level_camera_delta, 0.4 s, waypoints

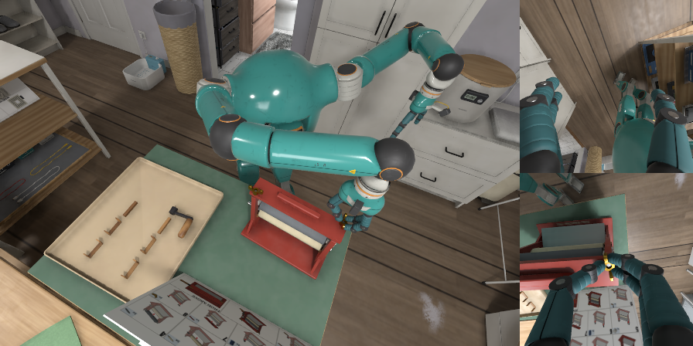R 232 545 261, -1 100 0, 84 1 -54, 4, tips 0 -10 145, 12 9 145, -12 13 147. L 554 600 655, 0 100 0, -76 0 -65, 126, tips 0 75 145, 12 -74 147, -12 -74 147. Base. Camera 782, 4 81 58, 100 -5 0

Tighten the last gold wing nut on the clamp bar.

R501500500500529500496t500527484i500484492m500474487 L500500500 B500500500
